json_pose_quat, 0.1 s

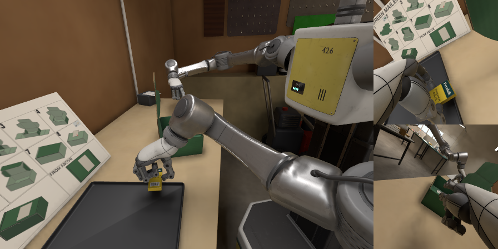R 524 -415 942, -1 24 -97, 0 97 24, 0, tips 30 105 101, 29 155 105, 5 37 83, -10 34 77. L 672 112 899, 2 0 -100, -100 7 -2, 19, tips 16 -26 122, 18 -74 123, 7 -48 69, -11 -45 62. Camera 636 527 1263, -14 -89 -43, -98 17 -4
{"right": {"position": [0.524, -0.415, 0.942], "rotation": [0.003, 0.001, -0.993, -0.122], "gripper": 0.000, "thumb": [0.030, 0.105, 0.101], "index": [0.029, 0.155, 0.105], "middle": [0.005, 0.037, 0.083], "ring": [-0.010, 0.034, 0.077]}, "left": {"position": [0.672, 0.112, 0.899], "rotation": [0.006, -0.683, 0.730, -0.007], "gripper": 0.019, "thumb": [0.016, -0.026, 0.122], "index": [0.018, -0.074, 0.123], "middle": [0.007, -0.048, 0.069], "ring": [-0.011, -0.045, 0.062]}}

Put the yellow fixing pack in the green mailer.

{"right": {"position": [0.525, -0.415, 0.942], "rotation": [0.003, 0.000, -0.993, -0.122], "index": [0.029, 0.154, 0.105]}, "left": {"position": [0.634, 0.097, 0.910], "rotation": [0.003, -0.686, 0.727, -0.004], "gripper": 0.004, "thumb": [0.016, -0.030, 0.121], "index": [0.018, -0.070, 0.122], "ring": [-0.011, -0.044, 0.063]}}
